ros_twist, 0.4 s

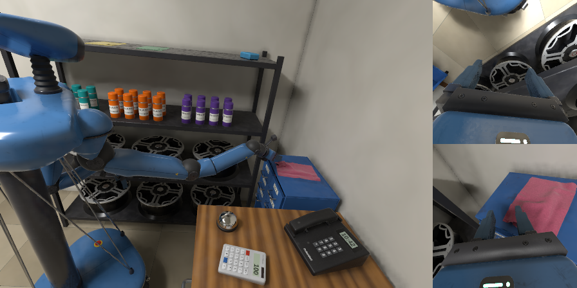R 877 -510 950, 88 -18 -45, -21 -98 0, 44. L 302 212 609, 14 0 -99, 0 100 0, 94. Camera -105 -918 1513, 67 58 -47, 69 -72 9

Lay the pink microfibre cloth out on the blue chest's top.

right_twist: {linear: {x: -0.014, y: -0.055, z: -0.028}, angular: {x: 0.05, y: 0.19, z: -0.12}}
right_gripper: {position: 0.030}
left_twist: {linear: {x: 0.000, y: 0.000, z: 0.000}, angular: {x: 0.00, y: 0.00, z: 0.00}}
left_gripper: {position: 0.094}
